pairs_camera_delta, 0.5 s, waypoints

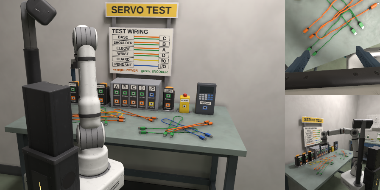R -354 -84 1405, -2 96 27, 87 15 -47, 110. Base. Camera 557, 2 -96 -27

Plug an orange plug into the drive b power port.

position x=-23 y=+33 z=+33 rotation rx=+5.1 ry=-21.5 rz=-7.5 grip=-52
